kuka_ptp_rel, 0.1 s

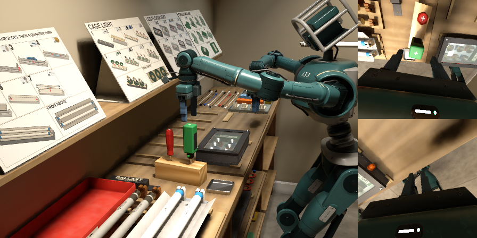R joints 100 62 -94 137 -83 90 104, 313 -210 136, 1 0 -100, -50 -86 -1, 17. L joints 106 40 -90 56 -85 107 -1, 569 346 261, -1 0 -100, -30 -95 0, 72. Torso joints 399. Base. Camera 374 1756 675, 16 -94 -29, -99 -16 -2

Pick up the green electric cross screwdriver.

R: PTP_REL {A1 -0.02, A2 0.08, A3 -0.01, A4 -0.01, A5 -0.02, A6 -0.02, A7 -0.08}
L: PTP_REL {A1 -0.09, A2 -0.06, A3 -0.02, A4 -0.04, A5 -0.03, A6 -0.09, A7 0.01}
